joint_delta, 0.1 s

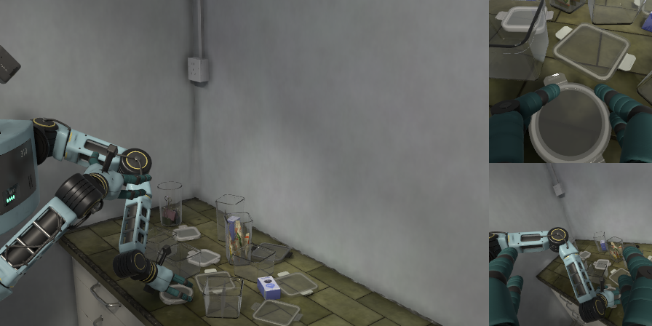R joints 37 48 -18 119 125 -63 70, 410 -67 464, 0 99 -13, 93 -5 -36, 112, tips 19 -66 131, 19 66 131, -19 66 131, -19 -66 131. L joints 72 17 -123 89 -139 96 60, 467 204 27, 41 65 -64, 85 -53 0, 37, tips 18 34 133, 19 -19 131, -19 -55 132, -19 54 132. Torso joints 817. Camera 873 -1295 896, -13 94 -30, 99 14 0

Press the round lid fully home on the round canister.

L500500500500500500500549t500517499i500468500m500504499r500495498
